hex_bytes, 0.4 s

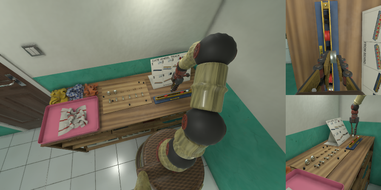R 272 807 558, -1 100 0, -24 0 97, 16. Base. Camera 932, 0 85 52, 100 0 0

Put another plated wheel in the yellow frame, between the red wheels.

5C0740867800800800F0D800800800
